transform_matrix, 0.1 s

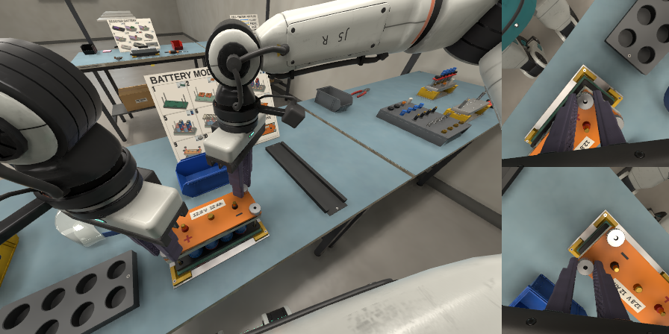R 383 -70 120, 0 0 -100, -74 68 0, 24. L 287 90 120, 0 1 -100, 51 86 1, 24. Base. Camera 148 -22 426, 67 -20 -71, -28 -96 0
right matrix: -0.676 -0.737 0.005 0.383 -0.737 0.676 -0.002 -0.070 -0.002 -0.005 -1.000 0.120; gripper: 0.024
left matrix: -0.858 0.513 -0.002 0.287 0.513 0.858 0.010 0.090 0.006 0.008 -1.000 0.120; gripper: 0.024
base: 0.000 0.000 0.000

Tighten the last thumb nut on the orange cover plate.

right matrix: -0.948 -0.317 0.008 0.382 -0.317 0.948 0.004 -0.069 -0.009 0.001 -1.000 0.120; gripper: 0.012
left matrix: -0.494 0.869 -0.001 0.288 0.869 0.494 0.002 0.087 0.002 0.000 -1.000 0.119; gripper: 0.013
